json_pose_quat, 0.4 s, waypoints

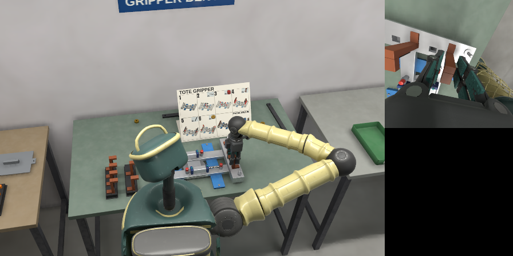R 495 -341 121, 0 -1 -100, -100 -9 0, 32. Base. Camera -804 13 1568, 73 -8 -68, -9 -100 2
{"arm": {"position": [0.495, -0.341, 0.121], "rotation": [0.002, 0.738, -0.675, 0.004], "gripper": 0.032}, "base": [0.000, 0.000, 0.000]}

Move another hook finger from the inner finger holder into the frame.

{"arm": {"position": [0.496, -0.341, 0.146], "rotation": [0.004, 0.739, -0.674, 0.006]}, "base": [0.000, 0.000, 0.001]}
